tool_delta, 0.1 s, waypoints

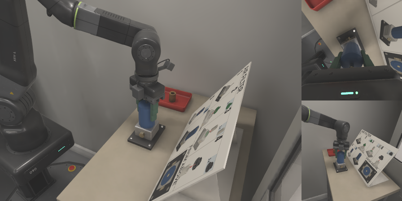R -11 460 554, 0 100 0, 67 0 -74, 53. Camera 1443, 0 60 80, 100 0 0

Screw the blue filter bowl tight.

R500500500500500516490
